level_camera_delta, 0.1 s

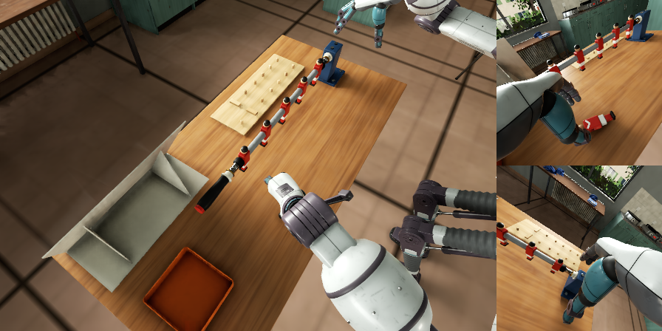R 371 555 869, 0 100 0, -82 0 57, 119, tips 21 -14 152, 30 130 154, 6 130 155. L 124 727 346, 21 97 15, 56 1 -83, 75, tips 21 -11 153, 30 -106 155, 6 -106 154. Camera 1619, 1 84 54, 100 -1 0

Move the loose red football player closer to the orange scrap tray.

R500500501 L507522500500503500501t499501500i500500500m500500500
